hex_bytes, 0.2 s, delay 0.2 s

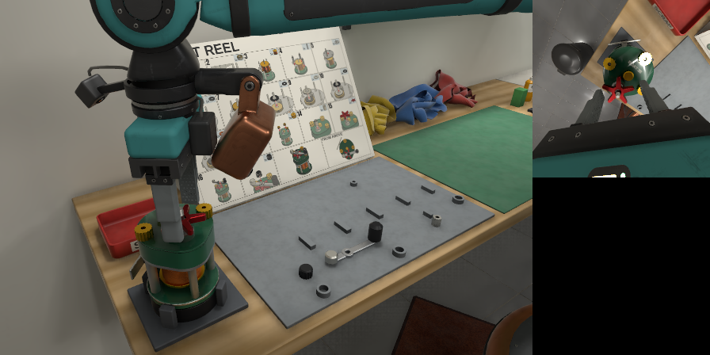R -100 257 382, 0 100 0, 8 0 100, 64. Camera 409, -1 49 87, 100 2 0

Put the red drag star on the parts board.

7FE7CD7F87FF7FFB8A6BB
